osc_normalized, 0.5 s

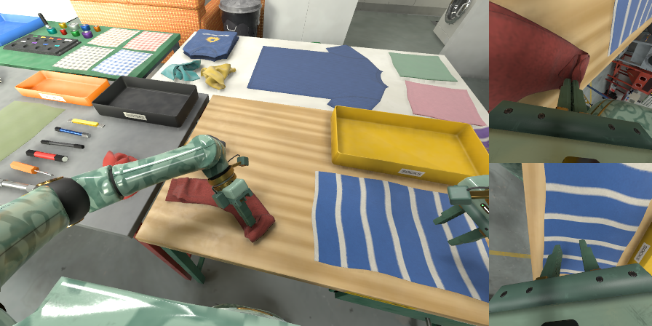R 353 -375 982, 0 0 -100, 95 31 0, 33. L 346 38 881, -40 -57 -72, -41 -59 70, 2. Base. Head 10 52. Camera 127 13 1406, 61 11 -79, 17 -99 0

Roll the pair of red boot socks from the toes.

[0.000, 0.000, 0.000, 0.000, 0.000, 0.000, 0.40, -0.018, -0.030, 0.036, 0.012, 0.003, -0.001, 0.63, 0.000, 0.000, 0.000, 0.000, 0.000]
